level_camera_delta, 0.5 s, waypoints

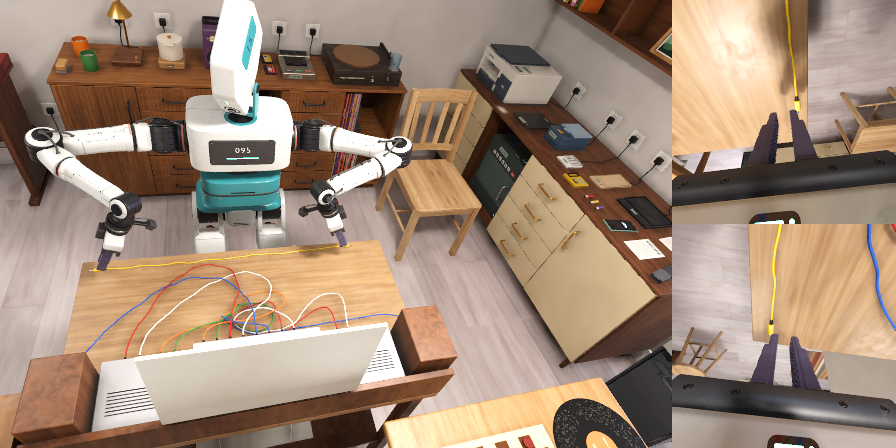R -547 1080 777, -41 91 -11, 24 -1 -97, 19. L 194 1078 971, 40 91 9, -24 1 97, 19. Base. Camera 1151, 11 71 69, 99 -16 0

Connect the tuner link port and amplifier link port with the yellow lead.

R473510525500502500500 L516511534501498500500 B500500500
